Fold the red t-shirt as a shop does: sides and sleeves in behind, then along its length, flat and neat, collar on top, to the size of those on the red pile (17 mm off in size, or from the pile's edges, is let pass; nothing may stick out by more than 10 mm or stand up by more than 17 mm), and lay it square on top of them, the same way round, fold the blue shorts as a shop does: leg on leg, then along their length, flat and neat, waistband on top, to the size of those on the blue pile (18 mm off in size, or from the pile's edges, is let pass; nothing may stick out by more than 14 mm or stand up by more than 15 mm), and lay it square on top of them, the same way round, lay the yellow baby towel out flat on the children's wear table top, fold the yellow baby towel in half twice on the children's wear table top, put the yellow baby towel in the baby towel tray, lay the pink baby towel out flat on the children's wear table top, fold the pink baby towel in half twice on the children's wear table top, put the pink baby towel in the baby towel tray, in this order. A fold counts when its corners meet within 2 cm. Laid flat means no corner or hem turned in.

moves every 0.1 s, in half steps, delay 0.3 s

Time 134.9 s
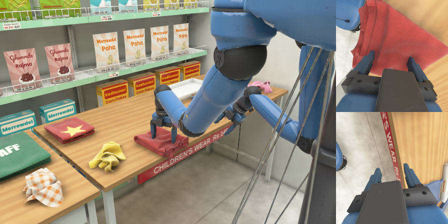C523 R557648549451582529446446565064e623618464 L491656537500600500410500544094e517598462

R463494485509506505500
R466496482512504508500
R471500480518504515500
R475502479523504518500
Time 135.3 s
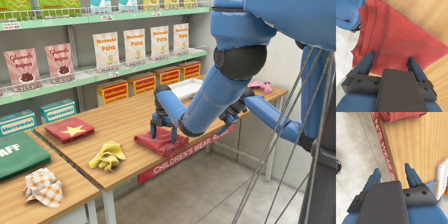C523 R547646546450578537451439563070e627618466 L491656537500600500410500544094e517598462

R477504480527504522500
R479506482528504522500
R479506482528504524500
R479508480528504524500
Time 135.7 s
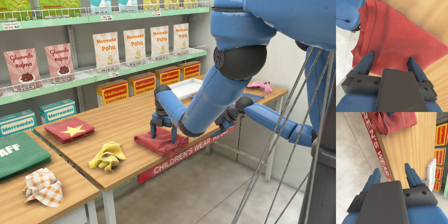C523 R542646542442565550461425553070e636616462 L491656537500600500410500544094e517598462

R483506482525504519500
R484504484520502517500
R484504484518502516500
R477506480518500515500
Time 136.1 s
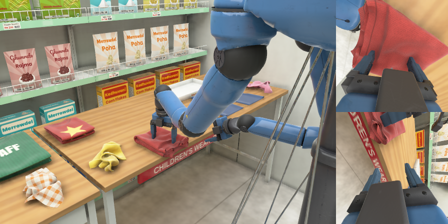C523 R537648538435540564478409535070e645613464 L491656537500600500410500544094e517598462

R471508473521496513500
R467510468521494513500
R467510466519494513500
R469510466518494510500
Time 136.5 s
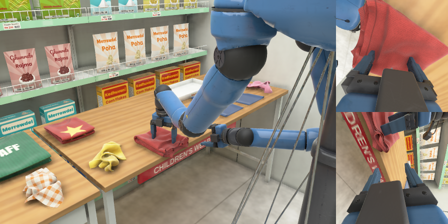C523 R532649533431526567487404523070e646614470 L491656537500600500410500544094e517598462

R472508470518494510500
R477506475517494512500
R479504480515494511500
R483502488511496506500
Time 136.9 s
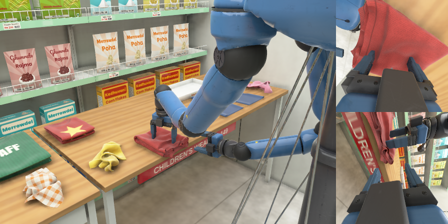C523 R525652525425508566496400507070e642616476 L491656537500600500410500544094e517598462

R487500494
R485500501
R483500507500500500500
R484500511
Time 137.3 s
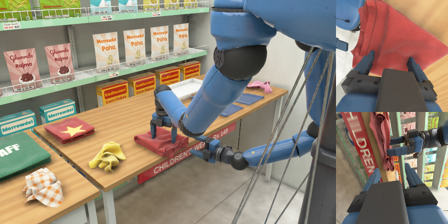C523 R521652523424501565499400500070e638617478 L491656537500600500410500544094e517598462

R484500511
R484500511
R488500511
R494500506
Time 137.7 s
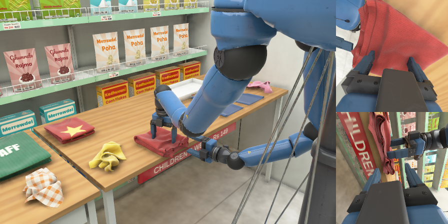C523 R517653525424500565499400500070e634618478 L491656537500600500410500544094e517598462

hold
hold
R497496501 L500502500
R497492501 L500504500
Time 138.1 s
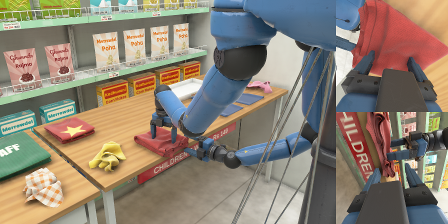C523 R516653526424500565499400500070e632619477 L491656537500600500410500544094e517598462

R497492503 L503502499499500497500
R497494503 L506498496496500492500
L506496494495500490500
R500498500 L507494492494500487500
L508494490494500487500
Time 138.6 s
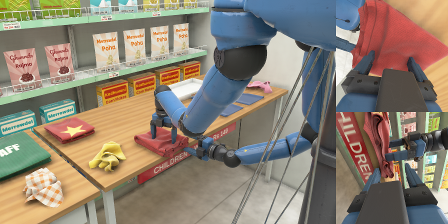C523 R515651527424501565499400500070e632619477 L491656537501600499410501544094e517598462

L508496490494500487500
L510494491494500487500
L510494491494500487500
L510496491495500490500
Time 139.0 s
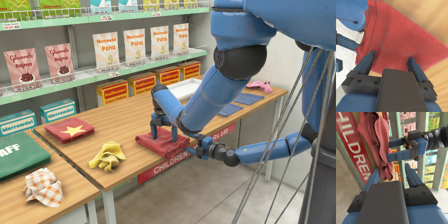C523 R515651527424501565499400500070e632619477 L493655535510599495411511544094e515596464

L508496490494500492500
L510498489496500492500
L510498489497500495500
L508500488
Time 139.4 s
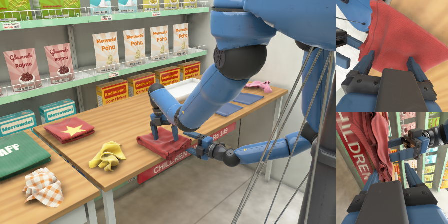C523 R515651527424501565499400500070e632619477 L495654533519598490412521543094e513595464

L507500492499500497500
L506500494
L506502496
L505502497
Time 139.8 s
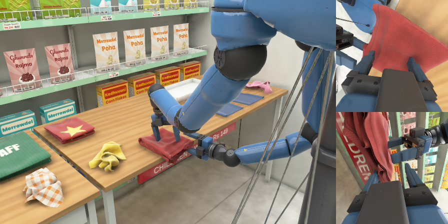C523 R515651527424501565499400500070e632619477 L497654531521597489413523543094e514596463

hold
hold
hold
hold
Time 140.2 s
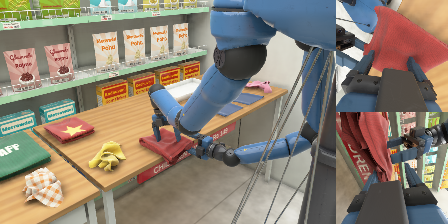C523 R515651527424501565499400500070e632619477 L497654530521597489413524543094e514597462

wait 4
R503498497
R506498494
R509498492
R510496491
R508496490
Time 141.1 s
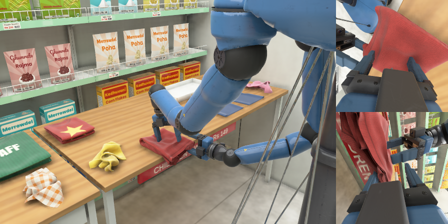C523 R515651527424501565499400500070e633618477 L497654530521597489413524543094e514597462

R507496492
hold
hold
hold
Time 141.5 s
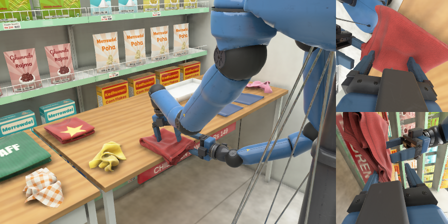C523 R517650524424501565499400500070e635618478 L497654530521597489413524543094e514597462

R500504500499500502491
R500508500500500500483
R500510500
R500510500500500500474
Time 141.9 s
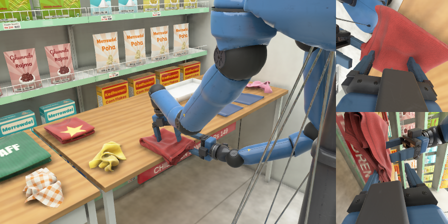C523 R518650524424500565499400500070e635618478 L497654530521597489413524543094e514597462

R500508500
R500508500500500500479
R500510500
R500510500500500500491
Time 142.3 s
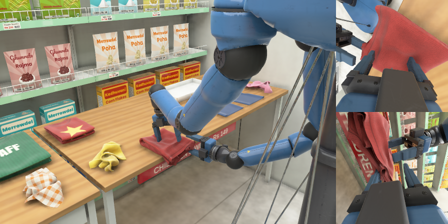C523 R518652524424500565500400500049e634618478 L497654530521597489413524543094e514597462

R500508500
R500508500500500500492
R500508500
R500508500500500500491
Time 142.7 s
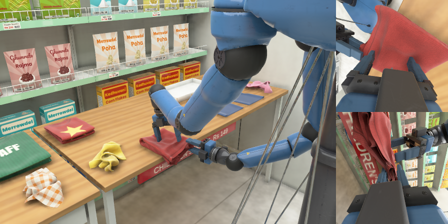C523 R518654524424500565500400500026e633618478 L497654530521597489413524543094e514597462

R500510500
R500510500500500500495
R500508500
R500508500
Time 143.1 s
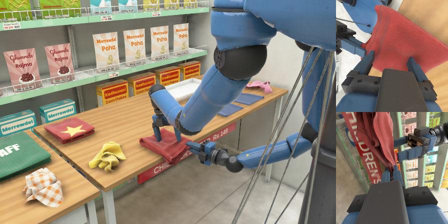C523 R518657524424500565500400500009e632619478 L497654530521597489413524543094e514597462

hold
hold
hold
L499488496503510503500
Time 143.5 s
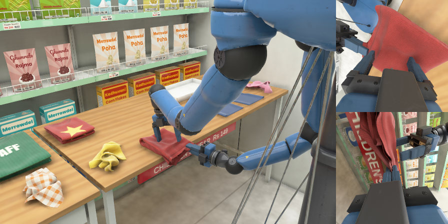C523 R518658524424500565500400500006e631619478 L497654530521597489413524543094e514597462

L496476492506520506500
L494472494508524509500
L494472494508526509500
L494476492508526509500
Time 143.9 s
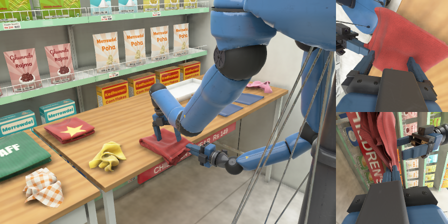C523 R517658524424500565500400500006e631619478 L497651529518598490416520550094e515599461

L494478492508524509500
L492478491508524509500
L492480491508524509500
L492484491506524508500
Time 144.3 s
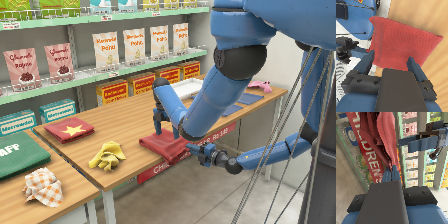C523 R518658524424500565500400500006e631619478 L495645527508600494428510569094e518602458

L492486491506526506500
L491488489506526506500
L490492486506528508500
L491492489504530508500
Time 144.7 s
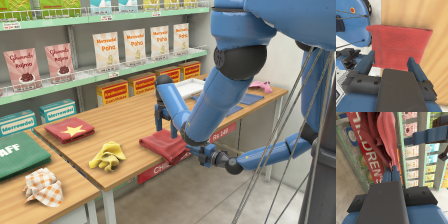C523 R518658524424500565500400500006e631619478 L494641525502600499443502582094e519604454

L490494486503530505500
L489494484503530505500
L489494484503532505500
L489496482503532505500
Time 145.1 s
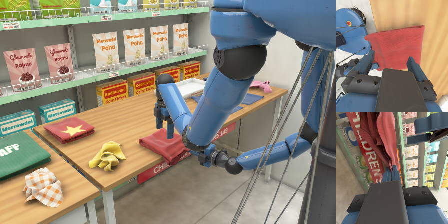C523 R518658524424500565500400500006e631619478 L492640523497600502460497592094e520607451

L489496482502532507500
L488496479502532507500
L488496479504532506500
L488496479504532506500
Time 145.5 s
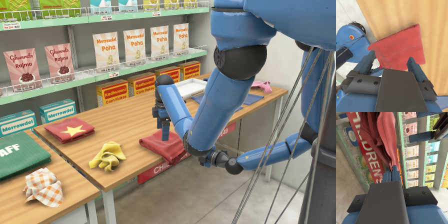C523 R517658524424500565500400500006e631619478 L489639519493600505485494599094e521609446

L488496479503530505500
L490498480503530505500
L490498480502532507500
L490496480502532507500
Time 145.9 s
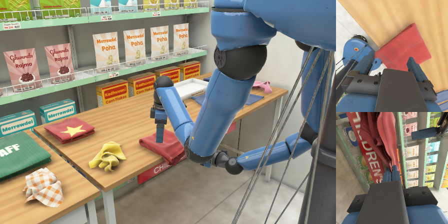C523 R518658524424500565500400500006e631619478 L486638513491599511513490599094e521612441

L492496480503532505500
L492498480503532505500
L493500483502530507500
L495500484501530509500
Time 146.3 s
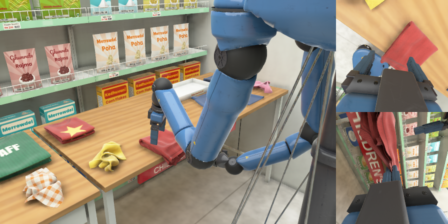C523 R518658524424500565500400500006e631619478 L484637509490598515535490593094e522614436

L495500484501530509500
L495498484501528511500
L496500482502528513500
L496502480501528515500
